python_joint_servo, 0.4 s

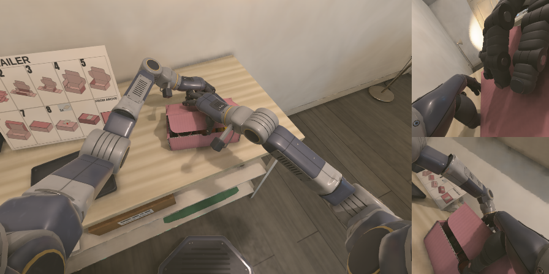R joints 42 42 -81 105 35 -39 9, 513 29 122, 36 38 -85, 60 61 52, 96, tips 17 -18 121, 21 106 124, 4 106 125, -12 107 122, -28 104 103. L joints 5 60 -28 31 80 -73 -70, 642 7 54, -5 -36 -93, -32 89 -33, 47, tips 13 -15 124, 24 -77 126, 7 -77 125, -10 -40 66, -21 -39 60. Torso joints 584. Base. Head 0 55. Camera 106 0 594, 57 0 -82, 0 -100 0
right.servo_j([0.735, 0.725, -1.410, 1.835, 0.614, -0.685, 0.154])
right.gripper.move(0.096)
right.move_thumb(0.017, -0.018, 0.121)
right.move_index(0.021, 0.106, 0.124)
right.move_middle(0.004, 0.106, 0.125)
right.move_ring(-0.012, 0.107, 0.122)
right.move_little(-0.028, 0.104, 0.103)
left.servo_j([0.084, 1.056, -0.484, 0.533, 1.388, -1.267, -1.222])
left.gripper.move(0.047)
left.move_thumb(0.013, -0.015, 0.124)
left.move_index(0.024, -0.077, 0.126)
left.move_middle(0.007, -0.077, 0.125)
left.move_ring(-0.010, -0.040, 0.066)
left.move_little(-0.021, -0.039, 0.060)
torso.move(0.584)
base.move(0.000, 0.000, 0.000)
head.move(0.003, 0.966)

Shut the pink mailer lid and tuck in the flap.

right.servo_j([0.665, 0.846, -1.388, 1.768, 0.737, -0.744, 0.136])
right.gripper.move(0.094)
right.move_thumb(0.009, 0.002, 0.126)
right.move_index(0.021, 0.107, 0.124)
right.move_middle(0.005, 0.106, 0.125)
right.move_little(-0.028, 0.104, 0.102)
left.servo_j([0.087, 1.044, -0.487, 0.555, 1.384, -1.260, -1.204])
left.gripper.move(0.046)
left.move_thumb(0.024, -0.016, 0.125)
left.move_index(0.024, -0.077, 0.125)
left.move_ring(-0.010, -0.040, 0.065)
